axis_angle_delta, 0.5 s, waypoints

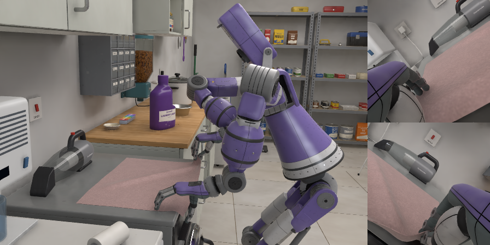R 350 62 38, 42 5 -91, 90 10 42, 0, tips 14 41 124, 21 48 125, 3 47 125, -13 47 122. L 367 488 -10, 45 3 -89, -89 -6 -45, 89, tips 15 5 124, 21 -99 125, 4 -99 125, -12 -99 121. Camera 176 1543 502, 15 -97 -21, -99 -16 2

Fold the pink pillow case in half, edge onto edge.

right thumb: 0.7 4.0 -2.5; index: -0.4 -2.5 -1.4; middle: 0.3 -1.3 -0.8; ring: 0.0 0.0 0.0
left position: 0.4 0.0 0.2; rotation: 0.00 1.00 -0.06 0.1; gripper: 8.9; thumb: 0.0 0.0 0.0; index: 0.1 0.1 0.1; middle: 0.0 0.1 0.1; ring: 0.0 0.0 0.0
